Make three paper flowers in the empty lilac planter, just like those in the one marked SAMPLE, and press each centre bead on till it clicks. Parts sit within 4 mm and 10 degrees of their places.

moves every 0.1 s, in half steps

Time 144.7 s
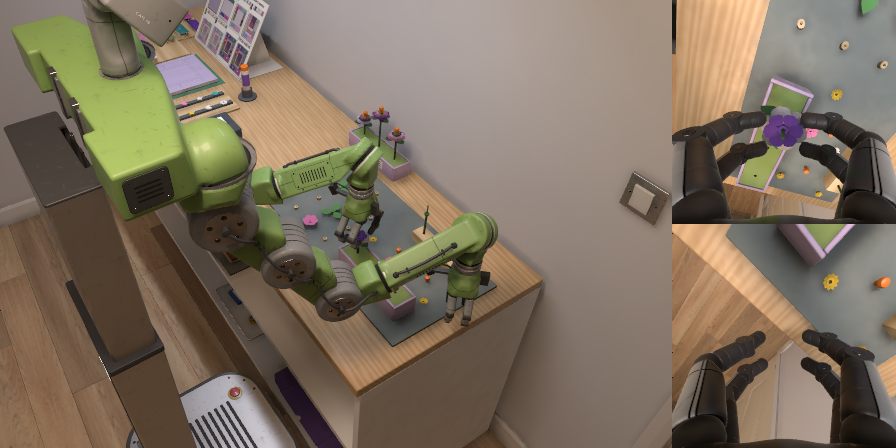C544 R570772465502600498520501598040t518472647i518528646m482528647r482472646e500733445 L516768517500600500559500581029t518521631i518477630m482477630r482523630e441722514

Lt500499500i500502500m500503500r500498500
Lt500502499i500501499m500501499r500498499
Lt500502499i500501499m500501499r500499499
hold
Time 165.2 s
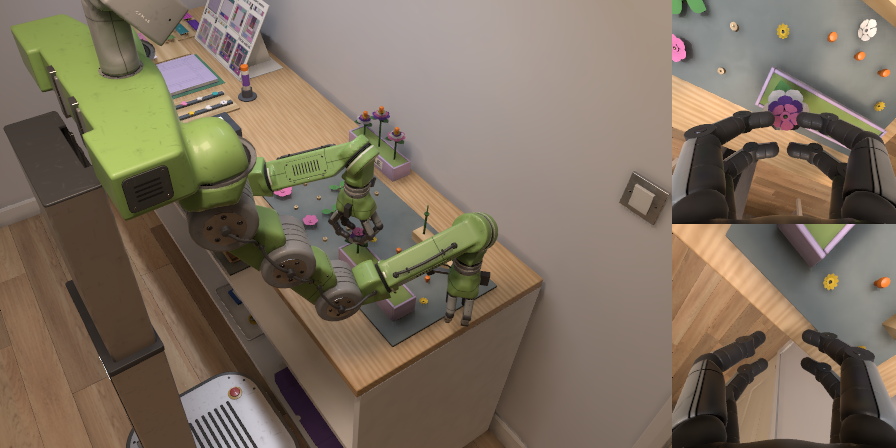C544 R570772465502600498520501598040t518472647i518528646m482528647r482472646e500732445 L513764514500600499587500451021t518519631i518483631m482487629r482511629e437713513

L500506500
L497504500
L496502499
Lt500497499
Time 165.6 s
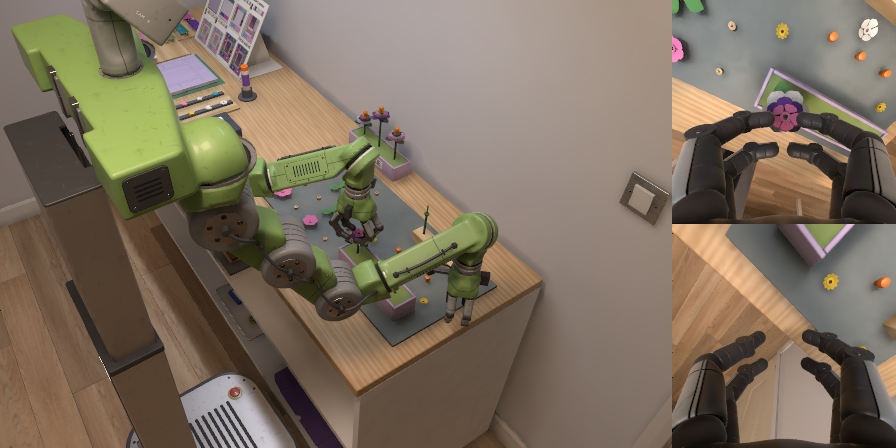C544 R570772465502600498520501598040t518472647i518528646m482528647r482472646e500732445 L513765514500600499587500451021t518519631i518483631m482487629r482511629e437713513

Lt500499499i500502499m500497501r500503501
Lt500503499i500497499m500492501r500509501
Lt500505500i500493500m500488501r500513501
Lt500506501i500492500
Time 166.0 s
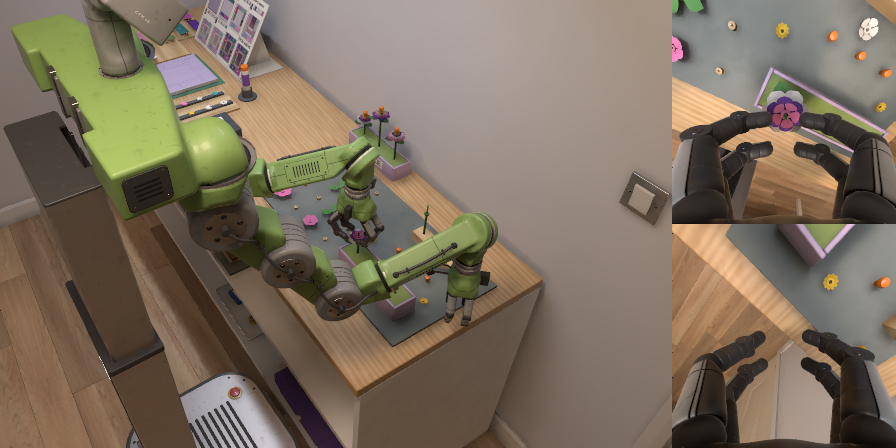C544 R570772465502600498520501598040t518472647i518528646m482528647r482472646e500732445 L513765514500600499587500451029t518523631i518479630m482479630r482521630e437713513

Lt500503500
hold
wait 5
Rt500497501i500502501m500502501r500498501
Rt500486503i500513503m500513503r500487503
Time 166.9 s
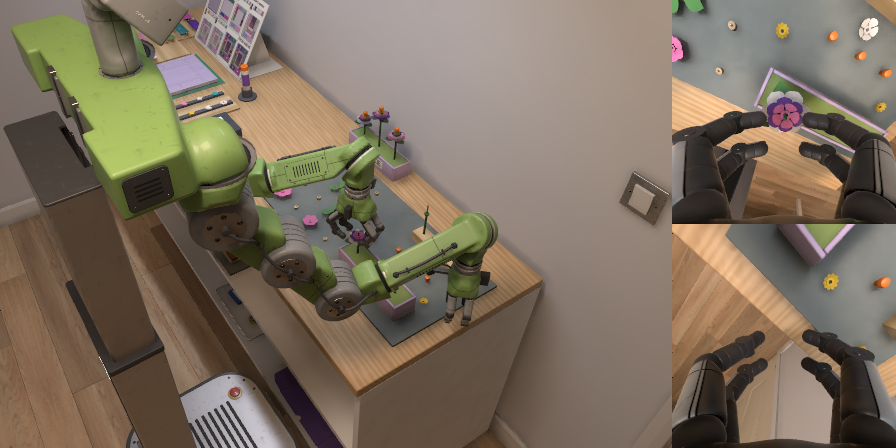C544 R570772465502600498520501598043t518470647i518529647m482529647r482471647e500732445 L513765514500600499587500451035t518525630i518475630m482475630r482525631e437713513

Rt500471503i500529503m500529503r500471503
Rt500465500i500539500m500535500r500461500
Rt500472498i500532497m500532497r500467497
Rt500484497
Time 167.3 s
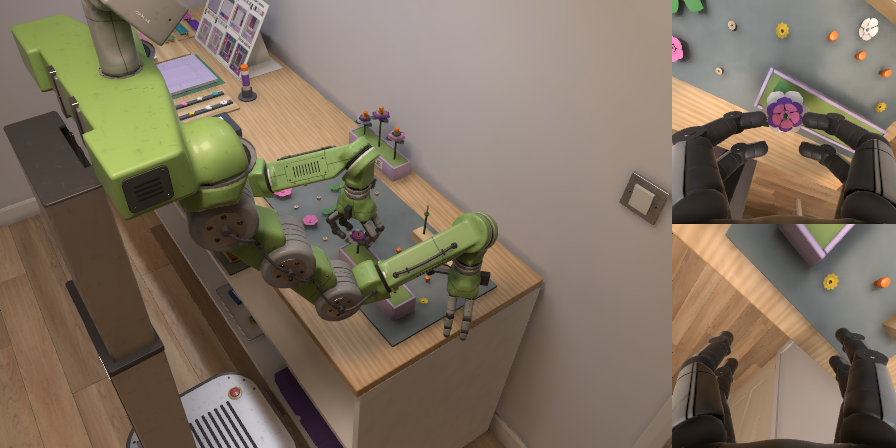C544 R570772465502600498520501598122t518432648i518570648m482568648r482430648e500732445 L513765514500600499587500451035t518525630i518475630m482475630r482525631e437713513

Rt500490498r500493498
Rt500494498i500503499m500503499
Rt500498499
R496496502500492500500t500506500i500496500m500496500r500505500 L497494500
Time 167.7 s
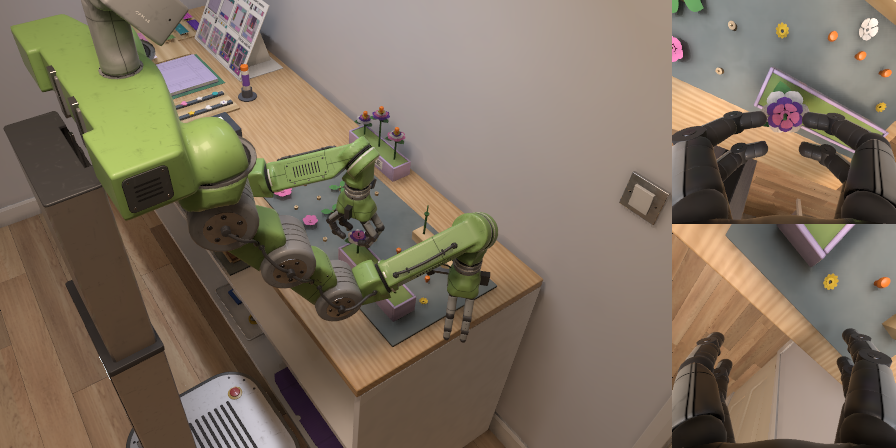C544 R570772465502600498520501598126t518426646i518574647m482573647r482427647e500732445 L513765514500600499587500451035t518525630i518475630m482475630r482525631e437713513

R495496506500476500500 L497484500
R492494514500466500500t500510500i500491500m500491500r500509500 L495472504
R488492523500462500500t500511500i500489500m500489500r500510500 L495462511
R486490529500460500500i500489499m500490499r500510499 L490468525500498500500
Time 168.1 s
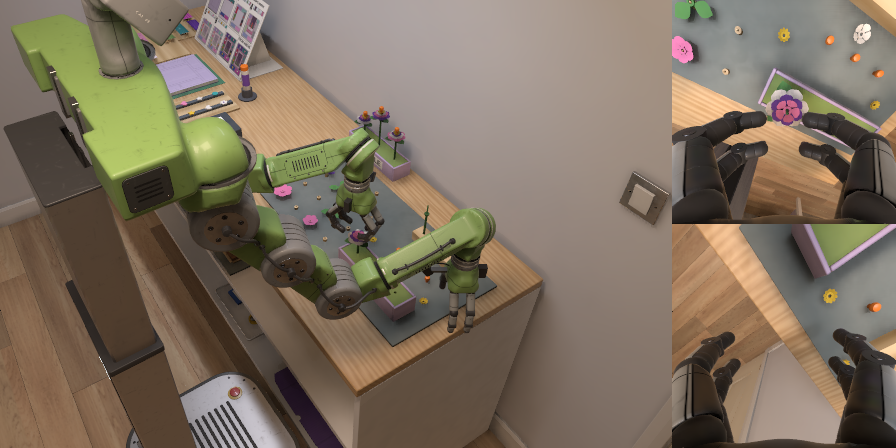C544 R569771468502600499496501600106t518439647i518561647m482561647r482439647e500732446 L513759515500600499587499451035t518525630i518475630m482475630r482525631e437711513

R488488531500460500500t500507499i500490499m500490499r500510499 L487482542500494500500
R486488532500460500500t500505500i500489500m500490500r500510500 L483494557500488500500
R485488534500460500500t500506500i500488500m500488500r500512500 L484498560500482500500
R485488531500462500500t500507500i500488496m500488497r500512497 L484500560500480500500
